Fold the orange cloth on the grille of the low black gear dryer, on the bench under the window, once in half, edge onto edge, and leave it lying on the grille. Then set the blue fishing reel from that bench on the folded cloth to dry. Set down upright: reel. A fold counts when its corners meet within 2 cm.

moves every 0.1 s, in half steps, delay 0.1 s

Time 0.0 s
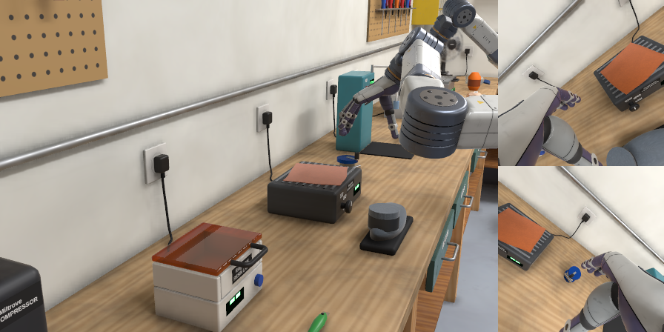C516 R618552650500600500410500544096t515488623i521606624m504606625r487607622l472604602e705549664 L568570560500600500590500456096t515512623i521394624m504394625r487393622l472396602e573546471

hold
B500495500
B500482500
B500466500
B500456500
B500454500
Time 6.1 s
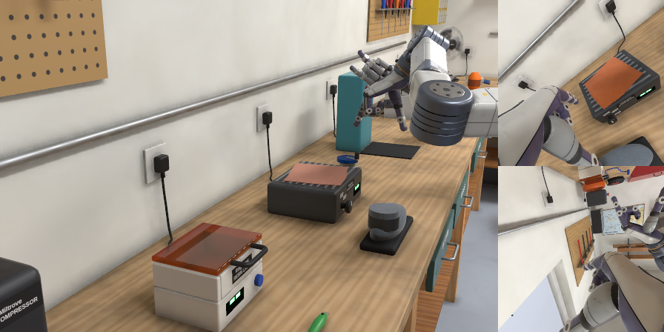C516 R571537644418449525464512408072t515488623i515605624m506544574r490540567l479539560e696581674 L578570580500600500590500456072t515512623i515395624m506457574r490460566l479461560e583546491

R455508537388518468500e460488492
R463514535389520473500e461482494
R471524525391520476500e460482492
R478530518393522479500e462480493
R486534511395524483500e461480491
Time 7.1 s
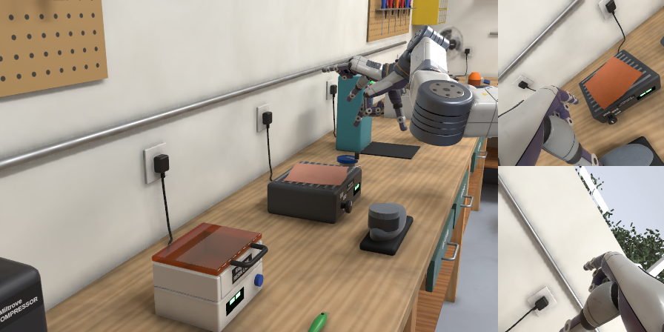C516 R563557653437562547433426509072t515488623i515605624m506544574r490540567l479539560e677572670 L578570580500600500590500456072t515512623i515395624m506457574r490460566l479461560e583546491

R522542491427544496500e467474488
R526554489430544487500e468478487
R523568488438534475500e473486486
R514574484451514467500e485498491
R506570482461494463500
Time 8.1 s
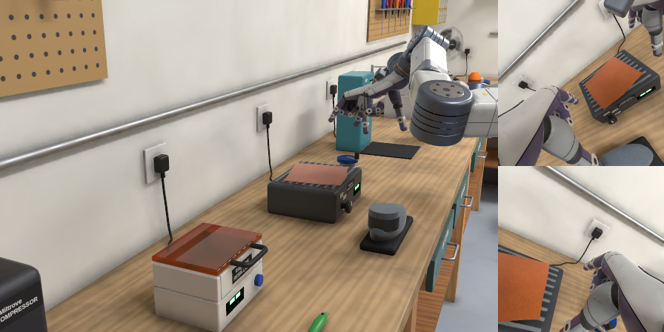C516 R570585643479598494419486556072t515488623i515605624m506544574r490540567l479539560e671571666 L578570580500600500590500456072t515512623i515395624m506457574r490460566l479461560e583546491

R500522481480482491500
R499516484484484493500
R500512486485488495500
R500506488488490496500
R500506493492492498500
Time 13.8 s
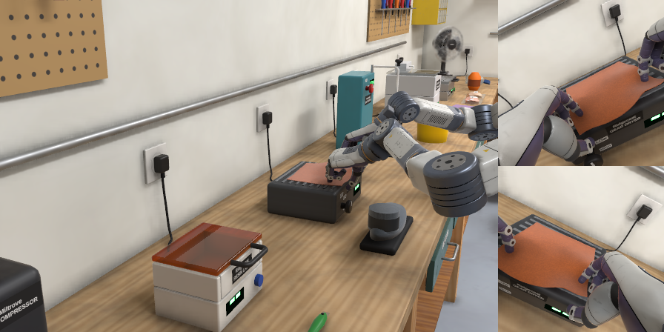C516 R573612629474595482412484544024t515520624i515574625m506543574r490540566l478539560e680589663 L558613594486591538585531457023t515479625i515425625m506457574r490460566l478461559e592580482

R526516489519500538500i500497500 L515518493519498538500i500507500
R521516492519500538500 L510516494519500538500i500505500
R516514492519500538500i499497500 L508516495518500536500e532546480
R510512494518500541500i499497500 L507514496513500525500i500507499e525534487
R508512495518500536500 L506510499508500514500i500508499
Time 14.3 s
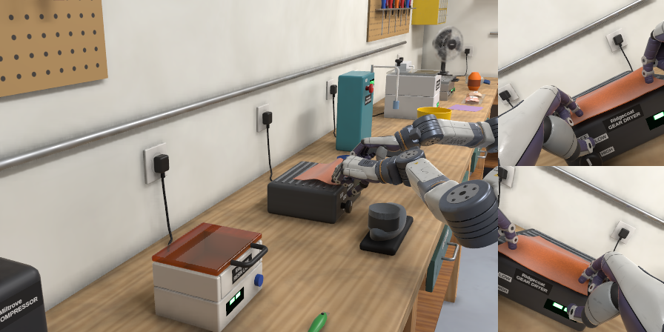C516 R576614627445583497422450539022t515521625i515573626m506543574r490540566l478539560e693599662 L560615594461577550572560464023t515479625i515425626m506457574r490460566l478461559e599591477

R505510497513500525500i500497500
R500506500507500515500 L498504501i501508499
R493500504i500496499 L492498503i501508499
R489494505 L489492505
R487492506 L487490506i501506499
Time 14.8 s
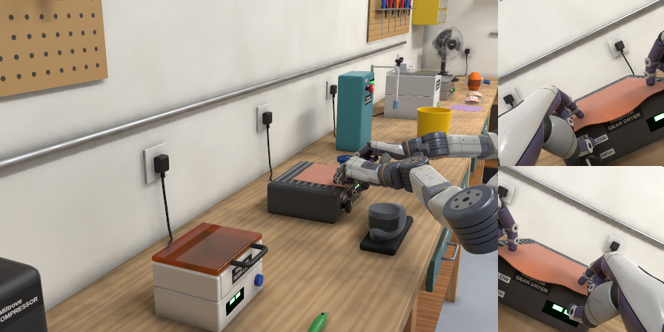C516 R576615627435576501429439535021t515521625i515570625m506543574r490540566l478539560e697603659 L559614594459575552571562465020t515479625i515431625m506457574r490460566l478461559e599592477

R489490505i500501500 L489490505
R493486504 L492486503i500498500
R497482502i500502501 L498482501i499495501
R501480502 L500478500i499495501
R500478500i500501500 L500478500
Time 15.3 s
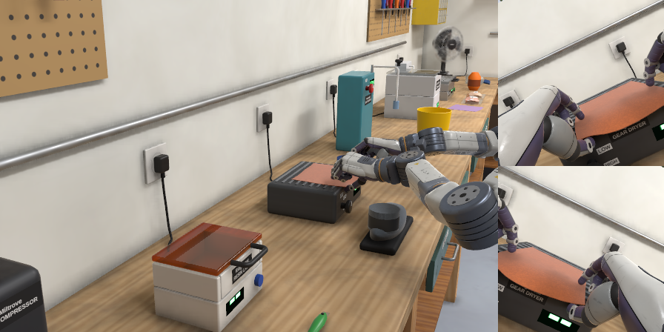C516 R574611628435576501429439536022t515521625i515572626m506543574r490540566l478539560e695602660 L558611595460576551571562465020t515479625i515429625m506457574r490460566l478461559e598590478

R497478502 L497478502
R494482501 L495482503
R497490502
L498496501
hold
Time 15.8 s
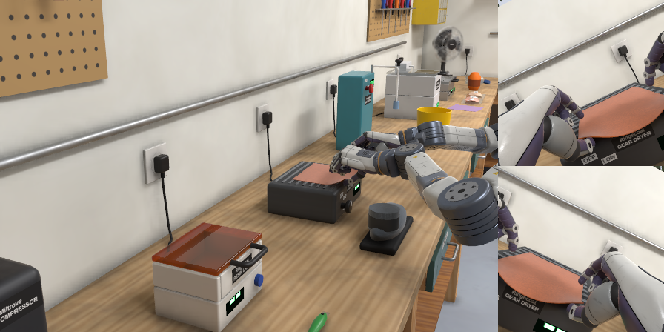C516 R574608628435576501429439536022t515521625i515572625m506543574r490540566l478539560e694601660 L557607595459576551571562465021t515478625i515428625m506457574r490460566l478461559e597588478

R500500500
Rt500502500i500499500 Lt500497500i500501500
Rt500506500i500495500 Lt500493500i500505500
hold
Rt500506500i500495500 Lt500494500i500506500
Rt500505500i500495500 Lt500495500i500506500
Rt499505500i500495500 Lt500495500i500506500
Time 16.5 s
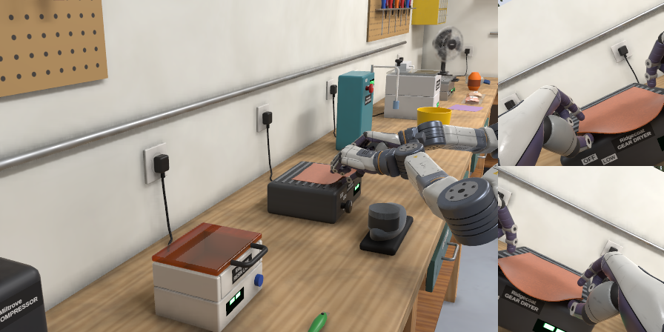C516 R574608628435576501429439536013t516528625i515567625m506543574r490540566l478539560e694601660 L557607595459576551571562465010t515471625i515434626m506457574r490460566l478461559e597588478

Rt499505500i500495500 Lt500494500i501506500
Rt499505500i500495500 Lt500494500i501506500
Rt500505500i500494500 Lt500494500i501506500
Rt500506500i500494500 Lt499494500i500506500
Rt500506500i501494500 Lt499494500i500506500
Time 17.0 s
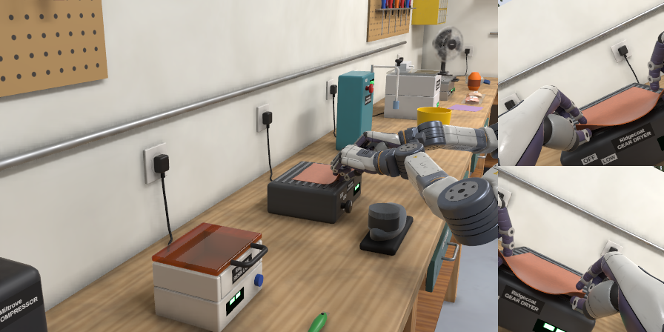C516 R574608628435576501429439536000t515536625i516559626m506543574r490540566l478539560e694601660 L557607595459576551571562465000t515462625i516444626m506457574r490460566l478461559e597588478

Rt500506500i501494500 Lt500493499i501506499
Rt500507499i501494499 Lt500493499i501507498
Rt500507499i501493498 Li501505499
Ri501494498 Lt500492497i501508497m500500498r500499498l501500499
Rt501506498i501492498m500500499r500500499l501500499 Lm500500497r500500497l501500498
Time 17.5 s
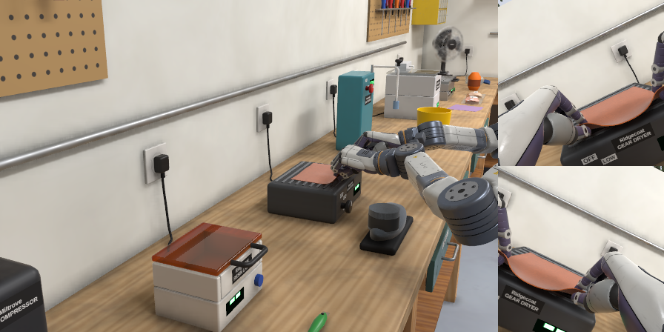C516 R574608628435576501429439536000t515540625i516555626m506543574r490540566l478539560e694601660 L557607595459576551571562465000t515460626i516445627m506457574r490460566l478461559e597588478

Rt501507497m500500497r500500497l501500498 Li501509497m500500497r500500497l500500497
Rl500500497 Lm500500497r500500497
Ri502492498m500500497r500500497 Lm500500497l500499498
Ri501493498m500500497r500501498l500500498 Lr500499498
Rr500501498l500501498
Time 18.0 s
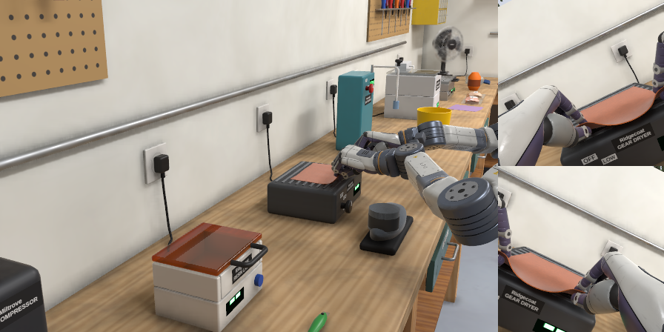C516 R574608628435576501429439536000t515539625i517553626m506543571r490540563l479539557e694601660 L557607595459576551571562465000t516460625i516446626m506457570r490460562l478460556e597588478

hold
Rm500500499
hold
hold
hold
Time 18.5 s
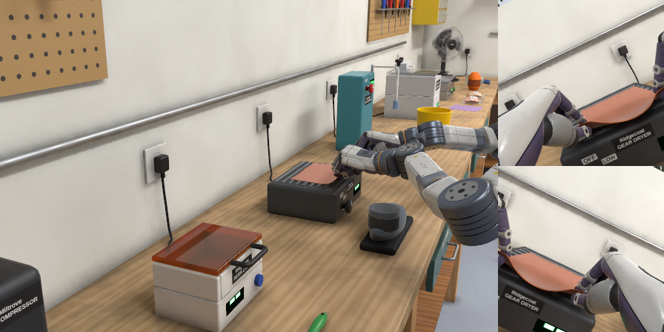C516 R574608628435576501429439536000t515539625i516553626m506543568r490541561l478540555e694601660 L557607595459576551571562465000t516460625i516446626m506457569r491459561l479460555e597588478

hold
hold
hold
hold
hold
hold
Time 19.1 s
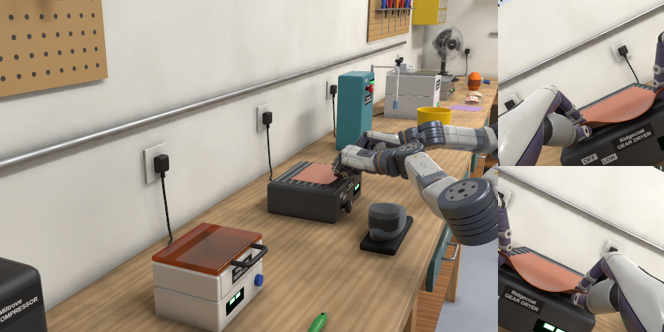C516 R574608628435576501429439536000t515539625i516553626m506543568r490541561l478540555e694601660 L557607595459576551571562465000t517460625i516446626m506457569r491459561l479460555e597588478

hold
hold
hold
hold
R490484506494500487500 L490484504492500486500
R480468513488500472500 L478468507486500473500e464440518
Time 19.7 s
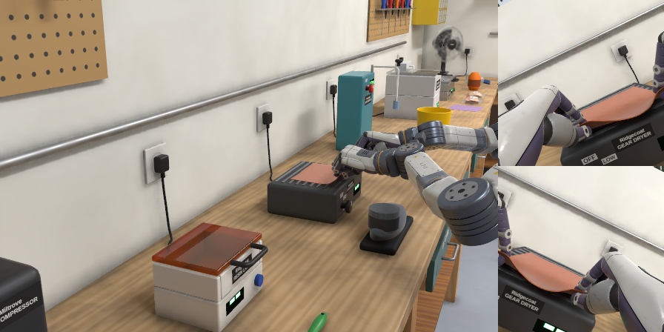C516 R574608628435576501429439536000t515539625i516553626m506543568r490541561l478540555e694601660 L557608595460576551571561465000t517460625i516446626m506457569r490459561l479460555e597588478

R469456519482500464500 L467456511482500464500
R466462521480500461500e437426520 L461464513481500462500
R459466525481500462500 L455468519481500462500
R451474528481500462500 L451474523481500462500
R447486528481500462500 L446484527481500462500
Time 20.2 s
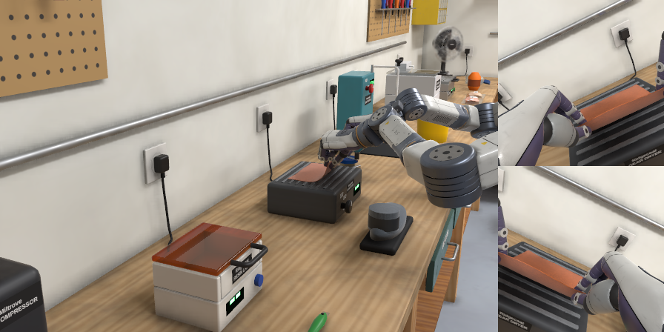C516 R566600632460591489415468543000t515539625i516553626m506543568r490541561l478540555e680586665 L549600598484591539585532458000t517460625i516446626m506457569r490459561l479460555e589573485

R442496529481500462500 L443496526481500462500
R444508528483500466500 L443508526482500464500
R448518526484500467500 L448518526484500467500
R455528523486500471500 L455526523485500472500
R463532520489500474500 L462532519487500475500
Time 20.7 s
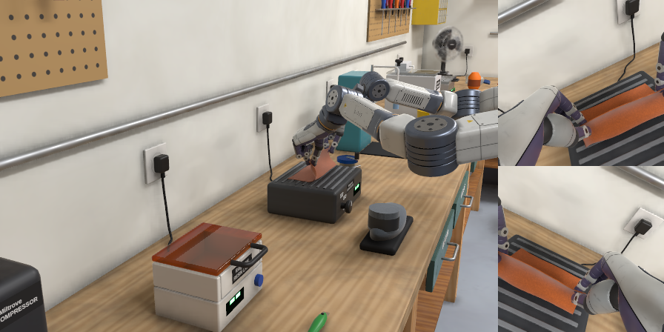C516 R553602639491596473411504544000t515539625i516553626m506543568r490541561l478540555e660573656 L536601605515596524589497455000t517460625i516445626m506457569r490459561l479460555e585563506

R472532515491500482500 L472532512490500480500
R479530511493500485500 L479530508493500485500
R487524506496500490500 L485524507495500492500
R493516504499500494500 L490516504497500495500
L495508503
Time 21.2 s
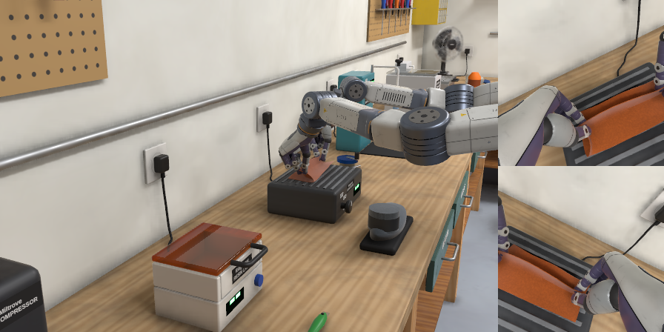C516 R549608641503595468412517543000t515539625i516553626m506543568r490541561l478540555e652569648 L532608607527595518588483456000t517460625i516445626m506457569r490459561l479460555e587563518

R498504501499502498500
R498504501
hold
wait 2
R497502502t500504499i500498499 L497504499t499496499i501506499
R495502503t500485502i499517503m500500502r500500502l500500501 L494504501t498510501i499492501m500500502r500500502l500501501
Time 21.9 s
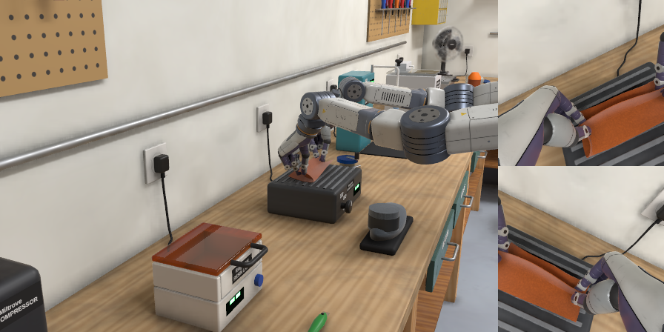C516 R549608641503594467412518544000t515539625i516553626m506543568r490541561l478540555e651569647 L532608607527595518588483456000t517460625i516445626m506457569r490459561l479460555e587563519

R492502505501500502500t500464501i499537502m500500505l500500502 L492502503t498525500i499477500m500500505r499499503l500500502
R492500505502500503500t500458499i499541500m500500505 L492500505502500503500t498530499i499475499m500500502r499499503l500500502
R489494505504500507500t500471497i500529497m500500502r500500502l500500502 L491494508504500507500i500480498m500500502r500500502l500500502
R489492505504500510500i500514497m500500502 L490494506504500510500t500510499m500500502
R487494506504500510500m500500501r500500502 L487494506504500510500r500501501
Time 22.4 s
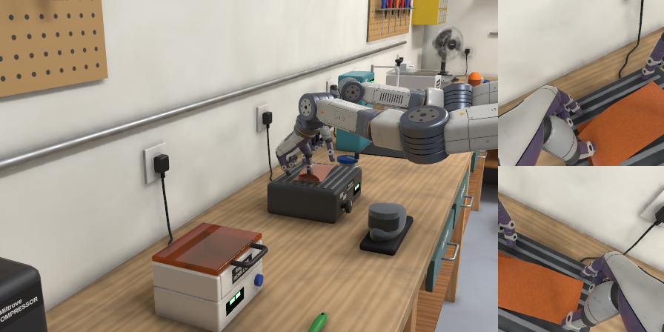C516 R547608642501595469412516544056t515498626i515594627m506543573r490541563l478540557e651569647 L530608608525595519588485456034t515488625i515420626m506457572r490459564l478460558e587563520

R485496507504500510500r500500502l500499501 L486494508504500510500r500501501l500501501
R485496507505500508500l501499502 L485494507505500508500r500501501e498494497
R488492507506500510500 L487492506505500508500r500500501
R494488509506500510500 L488490500505500508500l501500501
R496484512504500510500 L489484497504500510500
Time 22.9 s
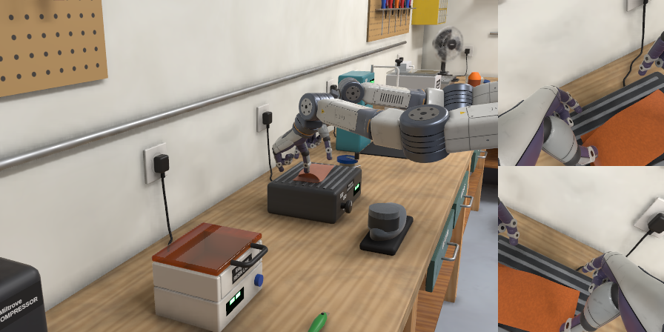C516 R544607644494596472411507545062t515494624i515600625m506543574r490541566l479539560e651569647 L526606609518596522589493455039t515491625i515416625m506457574r490460566l478461559e587562519

R501478516503500508500 L488478489504498510500
R508470521503498505500 L487468480504500507500
R522460536506492506500e526488538 L491456466502506503500
R533456550509484506500 L495444451501512502500
R548460566511478507500 L505438436498516501500
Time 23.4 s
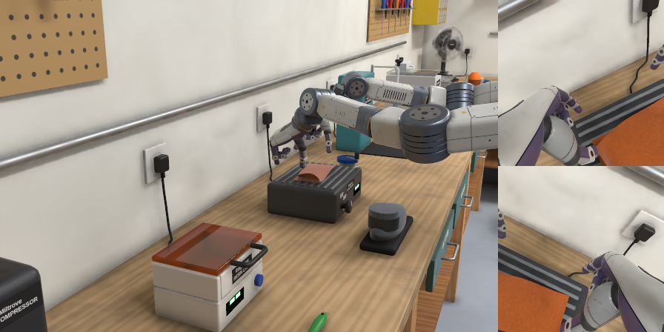C516 R546599650488596477409499542062t515494624i515600625m506543574r490541566l479539560e657568655 L523599605513596525588500453039t515491625i515416625m506457574r490460566l479461560e585559511

R560468573513476506500 L512442424498518501500
R567480578514474508500 L518450416497518499500
R569490577514474508500 L524458410499518498500
R573498575513474506500 L530466408499518498500e506494404
R574506574513476506500 L533474406498520501500e511494404
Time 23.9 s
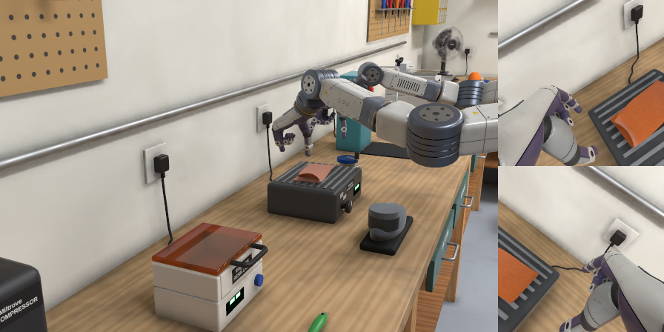C516 R559594667486598484403490524062t515494624i515600625m506543574r490541566l479539560e669569665 L526587587515597522582501442039t515491625i515416625m506457574r490460566l479461560e584557495

R574514574511476507500 L536480407498520501500e516494405
R576522573511476507500 L537486408497518499500
R574530569513474506500 L534490422499516498500
R569540565514474508500 L528494435499516498500
R552546550513476506500 L522496451499514498500
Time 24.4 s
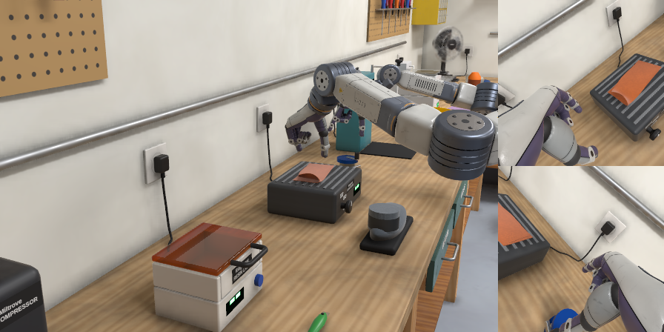C516 R579598686483598493402482499062t515494624i515600625m506543574r490541566l479539560e690574675 L536582564517597518571501430039t515491625i515416625m506457574r490460566l479461560e589557470

R534544533510482505500 L515498467499512498500
R517530516507488503500e519506504 L507500481
L503500493500504500500
hold
hold
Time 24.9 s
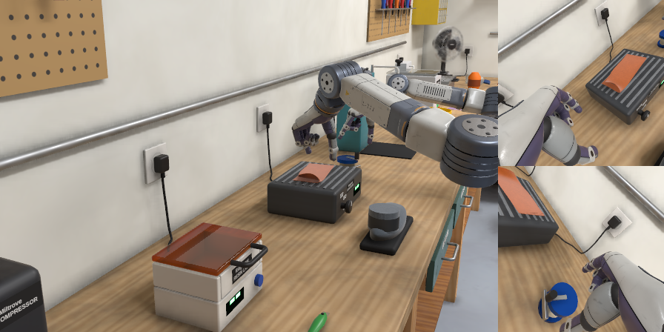C516 R585606692480598497403480487062t515494624i515600625m506543574r490541566l479539560e695575676 L538581558518597517566500425039t515491625i515416625m506457574r490460566l479461560e590557466

hold
L502508522498500497500
L505518546495500496500
L509526567495500496500
L510530576493500497500
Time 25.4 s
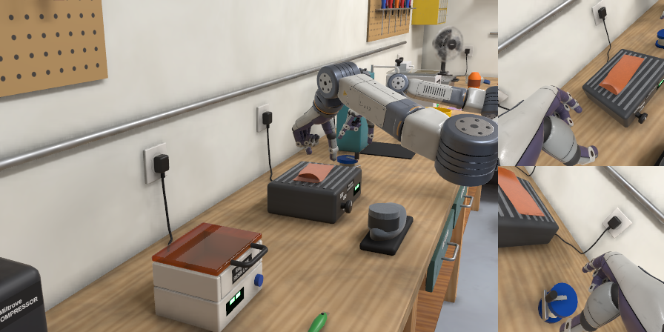C516 R585605692480598497403480487062t515494624i515600625m506543574r490541566l479539560e695575676 L539583563520597515566498425039t515491625i515416625m506457574r490460566l479461560e589557470

L511532582494500494500e483502567
L511532582494500494500
L512534580495500496500
L512538580493500497500
L514542579495500496500
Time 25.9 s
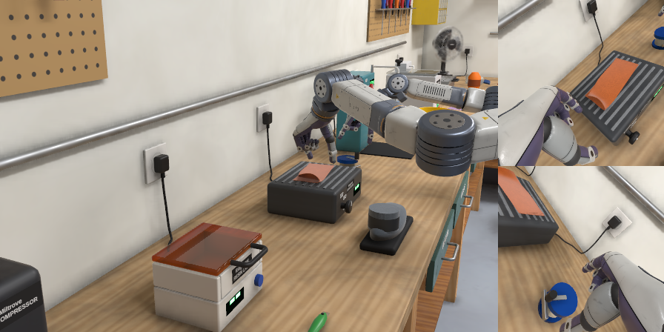C516 R585605692480598497403480487062t515494624i515600625m506543574r490541566l479539560e695575676 L542592584524597509566491425039t515491625i515416625m506457574r490460566l479461560e584559490

L512546573495500496500
L508548554495500496500
L502544534495498496500
L498536515
L495530508
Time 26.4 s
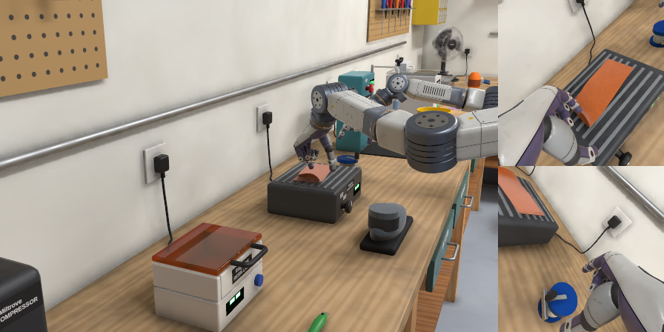C516 R585605692480598497403480487062t515494624i515600625m506543574r490541566l479539560e695575676 L544603596528596506566485426039t515491625i515416625m506457574r490460566l479461560e585563503

L490528504
L489526505
L489522505
L490516506
L492510505
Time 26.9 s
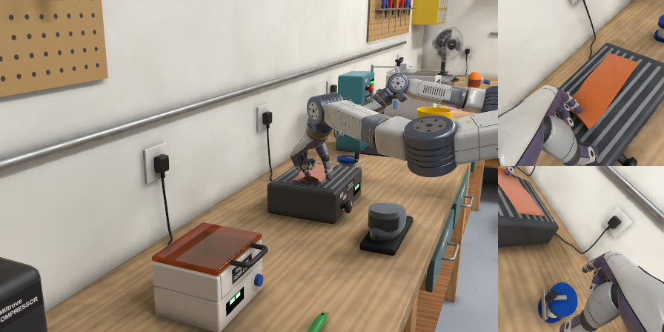C516 R585605692480598497403480487062t515494624i515600625m506543574r490541566l479539560e695575676 L542608598528596506566485426039t515491625i515416625m506457574r490460566l479461560e585565505

L492506503
hold
L498502501
L498502501i499499500
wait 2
L494502501
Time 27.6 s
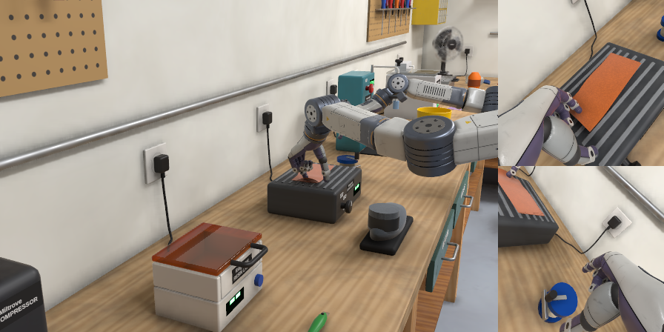C516 R585605692480598497403480487062t515494624i515600625m506543574r490541566l479539560e695575676 L541609598527596506566486426039t515491625i515417625m506457574r490460566l479461560e586565506

L490502504i500498500
L489502505
L489502505
L488500503i500497500
L489500505
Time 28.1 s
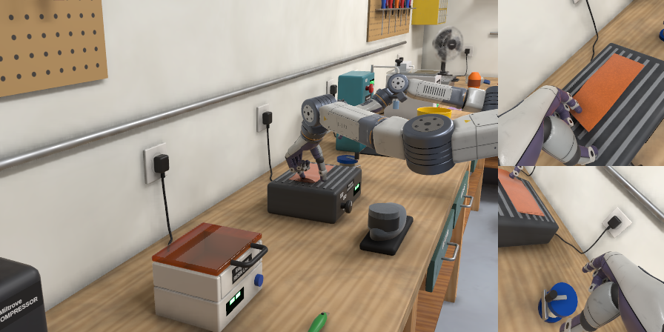C516 R585605692480598497403480487062t515494624i515600625m506543574r490541566l479539560e695575676 L538609599527596506566486426039t515491625i515416625m506457574r490460566l479461560e586565509

hold
L497502502
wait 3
Li499500501
L500500500
L500494500i499500500
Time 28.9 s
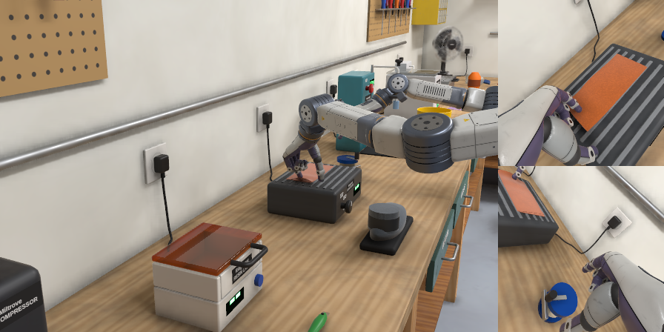C516 R585605692480598497403480487062t515494624i515600625m506543574r490541566l479539560e695575676 L537609599527596506566486426040t515491625i515415626m506457574r490460566l479461560e586564510

L500486500
L503472498e494480494
L508464495
L513462490i501501500
L515468490
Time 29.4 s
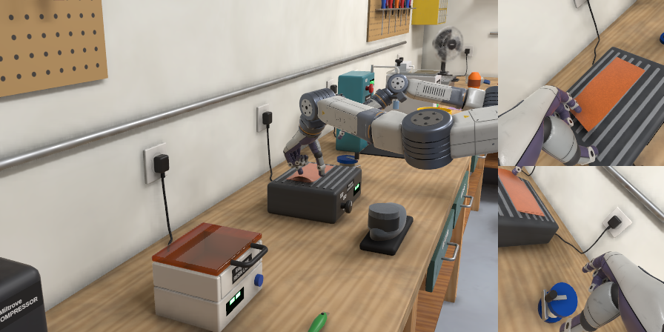C516 R585606692480598497403480487062t515494624i515600625m506543574r490541566l479539560e695575676 L538604599527596506566486426040t515491625i514415626m506457574r490460566l479461560e585562509

L510480494
hold
L500498500
hold
hold
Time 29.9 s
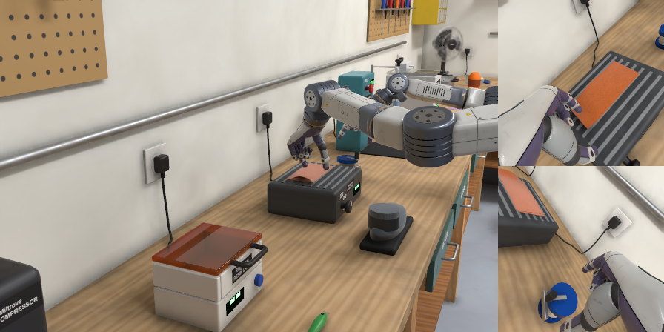C516 R585605692480598497403480487062t515494624i515600625m506543574r490541566l479539560e695575676 L540600598528596506566486426040t515491625i515416626m506457574r490460566l479461560e585560506

L502514496
L505528492
L505536492
L504530495
L501526497
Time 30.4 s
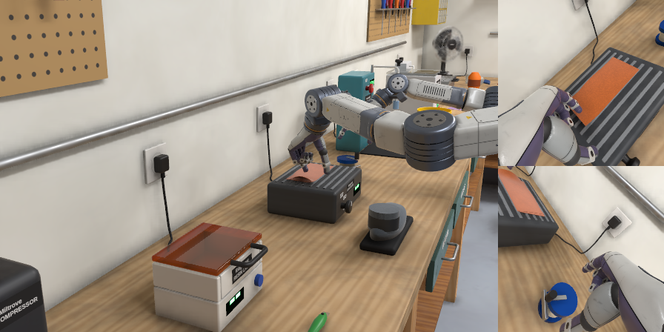C516 R585605692480598497403480487062t515494624i515600625m506543574r490541566l479539560e695575676 L540604597528596506566486426040t515491625i515416626m506457574r490460566l479461560e585562505

L500522500
L500518500
L501514502
L500508500
hold
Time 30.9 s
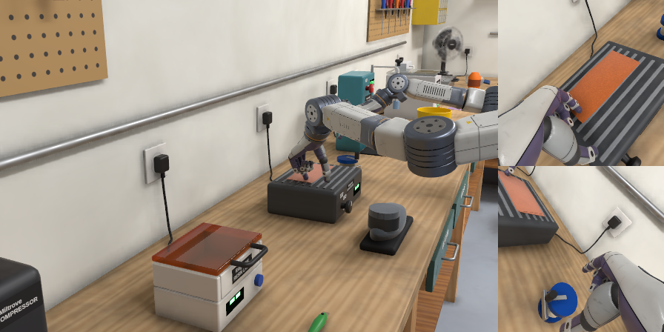C516 R585605692480598497403480487062t515494624i515600625m506543574r490541566l479539560e695575676 L541609596528596506566486426040t515491625i515416626m506457574r490460566l479461560e585565504

hold
hold
L501486497501500502500
L500466493i499499500
L498436478505500504500
L498420459505500504500e493466450
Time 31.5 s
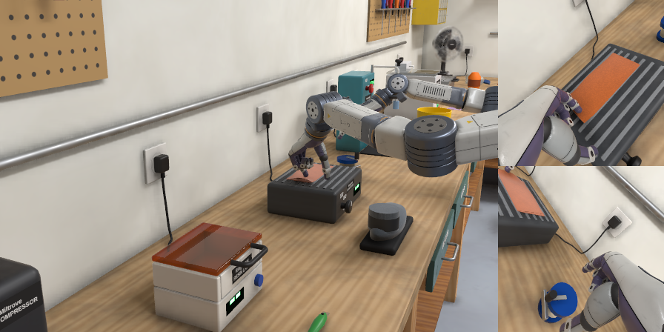C516 R585606692480598497403480487062t515494624i515600625m506543574r490541566l479539560e695575676 L541603595526596507566488426040t515491625i515415626m506457574r490460566l479461560e585563502

L496418437506500506500
L496430422505502504500
L494444412505502504500
L494452407505500504500
L494460403505500504500
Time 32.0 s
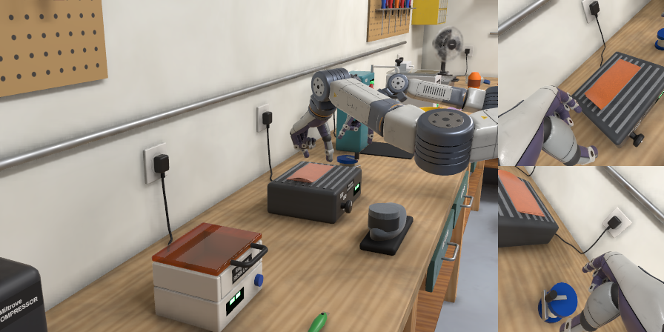C516 R585605692480598497403480487062t515494624i515600625m506543574r490541566l479539560e695575676 L539587576521597512566494425040t515491625i514415626m506457574r490460566l479461560e585558483

L495466404507500503500
L497476415505500504500
L497482431505500504500e520494441
L499492461i501500500e513492464
L498496485
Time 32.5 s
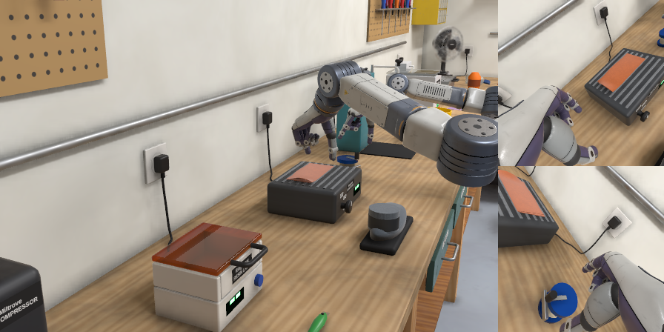C516 R585605692480598497403480487062t515494624i515600625m506543574r490541566l479539560e695575676 L538581559518597516567500425040t515491625i514415626m506457574r490460566l479461560e589557468

hold
hold
hold
Rm500500501
Rt500498500i502502500m499501512r499500503l500499501
Rt500496499i504504499m498512532r499501525l501497513
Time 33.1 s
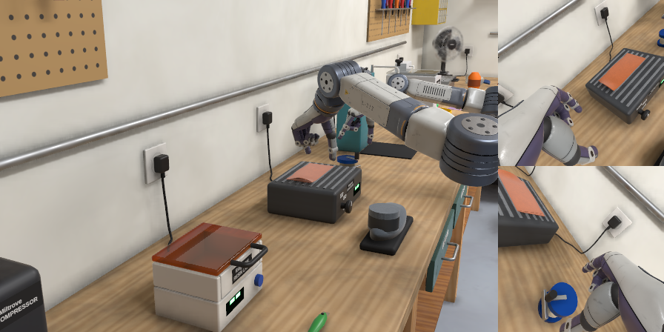C516 R585605692480598497403480487062t515494624i515600625m506543574r490541566l479539560e695575676 L538581558518597516566500425040t515491625i515415626m506457574r490460566l479461560e590556466

Rt500495499i505505499m498542546r497526550l499509537
Rt500496499m499554536r495552549l493542546
Ri502504499m500543515r498562525l491562527
Rm500525501r501535505l495549504
Rr502516498l499525493
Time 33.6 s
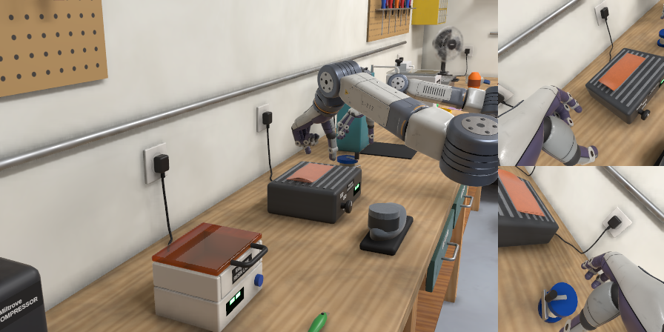C516 R585605692480598497403480487096t515488623i521605624m504598626r486597623l472588609e695575676 L538581558518597516566500425040t515491625i515415626m506457574r490460566l479461560e590556466

Rr501507499l500510495
R498512501t500502501i500499501m500498500r500502499l500503498
R492534503t500509503i500495502m500495501
R487556501t500505501i500497501m500497500
R482570502t500499500i500499500m500501500l500499501
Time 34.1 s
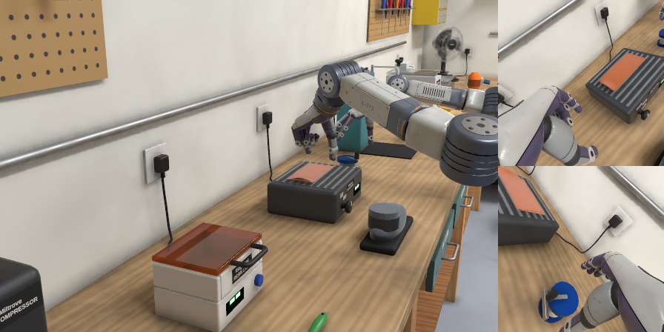C516 R584609692480598497403480487094t515493625i521602625m504602626r488604621l472602603e693577675 L538581558518597516566500425040t515491625i515415626m506457574r490460566l479461560e590556466

R484568501i500501500l501498501
R487556498501500502500m500501500l501500500
R493536497l500501500
hold
R500504500
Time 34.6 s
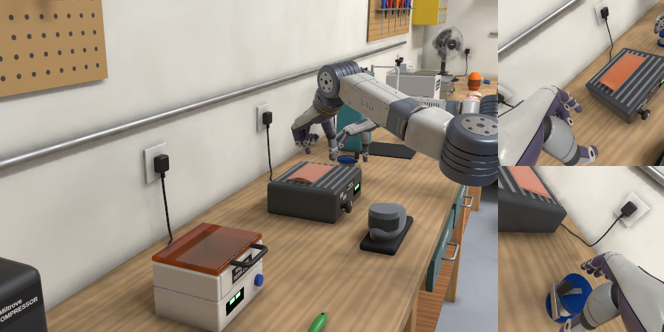C516 R581622692479598497403479487096t515490624i521603625m504603625r488604621l472603603e691582672 L538581558518597516566500425040t515491625i515415626m506457574r490460566l479461560e590556466

hold
hold
R496516500t500514501i500488500m500488500r500487500l500490504
R493530500
R492536498t500511500i500490500m500488500r500488500l500488503
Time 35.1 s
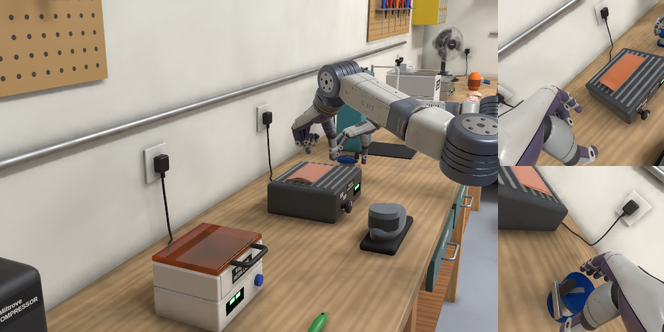C516 R580625692479598497403479487077t515502625i521592626m504594625r488593621l473590609e690583671 L538581558518597516566500425040t515491625i515415626m506457574r490460566l479461560e590556466

R494526499t500508499i500501500m500488500r500488500l500488500
R497514499t501496500i500503500m500488500r500488500
Rm500488500r500488500l499495498
Rt501509500i500497500m500500499r500502500l499507499
Rt501530498i500487501m500498499l500508500
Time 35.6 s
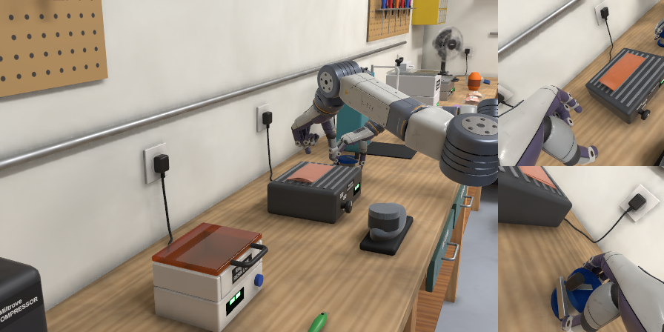C516 R579629692479598497403479487071t515501625i521593626m504579626r488577622l472578609e688584670 L538581558518597516566500425040t515491625i515415626m506457574r490460566l479461560e590556466

Rt503544491i500479500m500495498
Rt503540489i499479499m500490498r500501500l500501500
Rt504541487i499475497m501486497r500497500l500497500
Rt504541486i499475496m501485497r500493500l500493500
Ri499477497
